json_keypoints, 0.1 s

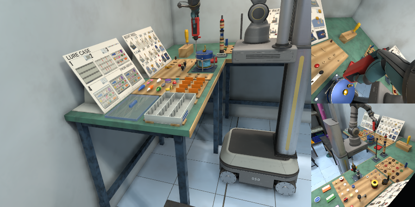R 407 32 1069, 1 0 -100, 0 -100 0, 36, tips 12 13 104, 17 61 105, 3 62 105. Base. Camera 59 1432 1223, 40 -82 -42, -91 -39 -11
{"arm": {"points": [406.6, 31.9, 1188.7, 407.4, 59.9, 1068.8, 407.4, 4.2, 1068.7], "thumb": [12.2, 13.3, 104.2], "index": [16.6, 61.2, 105.1], "middle": [2.8, 61.9, 105.5]}, "base": [0.0, 0.0, 0.000]}

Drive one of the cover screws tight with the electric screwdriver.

{"arm": {"points": [406.9, 32.5, 1189.6, 407.2, 52.8, 1069.6, 407.2, 12.3, 1069.6], "thumb": [15.7, 50.3, 91.2], "index": [16.7, 35.8, 96.2], "middle": [3.4, 47.5, 100.2]}, "base": [0.1, 0.0, 0.000]}
